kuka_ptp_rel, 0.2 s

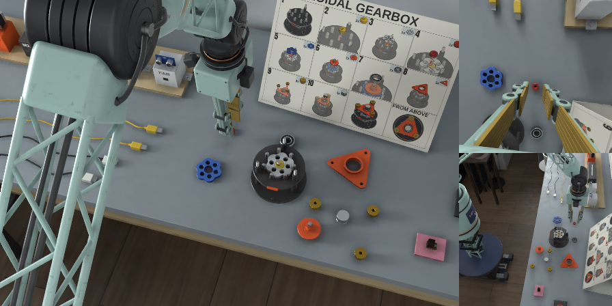R joints 3 50 91 0 39 94, 888 -43 50, 0 0 -100, 99 -12 0, 35. Torso joints 165. Camera 158 -328 1204, 48 19 -86, 29 -96 -6

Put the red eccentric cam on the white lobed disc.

PTP_REL {A1 0.00, A2 0.72, A3 0.18, A4 0.00, A5 -0.92, A6 0.01}
